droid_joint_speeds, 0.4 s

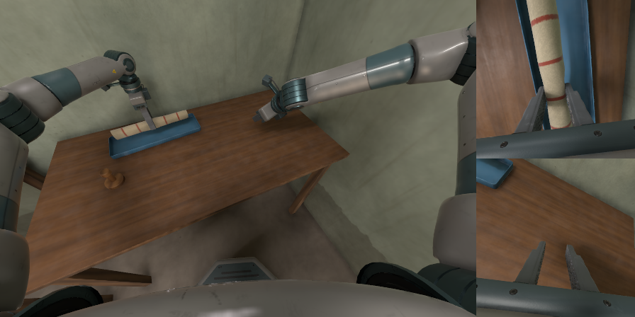R joints 110 36 -124 114 -132 45 64, 713 -135 939, 63 23 -74, 53 -82 21, 39. L joints 89 37 -91 63 -90 88 -40, 751 354 887, -1 0 -100, 91 40 -1, 35. Torso joints 657. Base. Camera 133 -4 1376, 62 -4 -78, -6 -100 0

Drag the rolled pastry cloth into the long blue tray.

[0.00, 0.00, 0.00, 0.00, 0.00, 0.00, 0.00, 0.69, -0.01, 0.00, 0.01, -0.03, 0.01, -0.01, 0.00, 0.80, 0.000, 0.000, 0.000, 0.000]
